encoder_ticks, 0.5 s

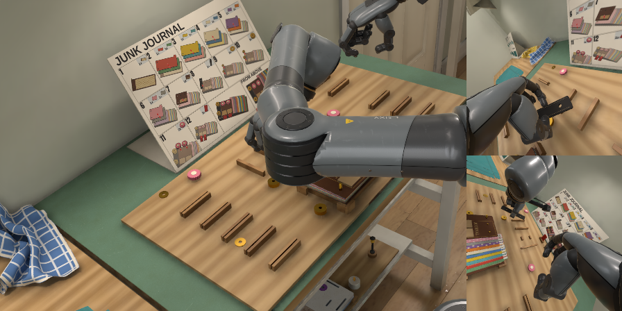R joints 130 103 -121 130 -85 48 -154, 442 -163 993, 0 0 -100, 91 42 0, 21, tips 17 21 107, 26 72 109, 6 44 75, -13 41 67. L joints 81 45 -72 96 -125 110 -62, 552 100 886, 4 5 -100, -55 -83 -6, 9, tips 16 -27 109, 25 -60 112, 6 -45 63, -13 -42 57. Torso joints 555. Base. Camera 58 865 1581, 49 -63 -61, -84 -52 -14
3525,3215,677,3529,1082,2598,293,21,17,21,107,26,72,109,6,44,75,-13,41,67,2972,2564,1227,3143,625,3294,1340,9,16,-27,109,25,-60,112,6,-45,63,-13,-42,57,555,0,0,2048

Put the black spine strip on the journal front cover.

3521,3215,677,3530,1079,2596,295,21,17,20,108,27,72,109,6,44,75,-14,41,67,3056,2582,1112,3224,841,3360,1671,0,18,-34,105,24,-51,107,6,-45,63,-13,-41,58,557,0,0,2048
